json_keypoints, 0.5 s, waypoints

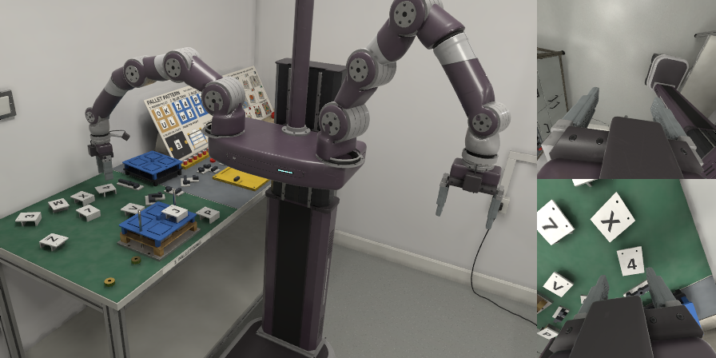R 95 -689 89, 0 2 -100, -44 -90 -2, 68. L 173 527 324, 0 0 -100, 0 -100 0, 94. Base. Camera 1167 547 817, -80 -42 -43, -48 88 4
{"right": {"points": [94.2, -691.7, 209.4, 113.9, -649.8, 90.2, 75.4, -729.0, 88.6]}, "left": {"points": [172.8, 527.1, 444.3, 172.9, 469.9, 324.4, 172.9, 583.9, 324.2]}, "base": [0.0, 0.0, 0.000]}

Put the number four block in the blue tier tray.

{"right": {"points": [92.0, -701.9, 138.0, 111.6, -661.8, 18.3, 73.3, -741.0, 17.8]}, "left": {"points": [172.9, 527.3, 444.1, 172.9, 470.2, 324.2, 172.9, 584.2, 324.0]}, "base": [0.1, 0.0, 0.000]}
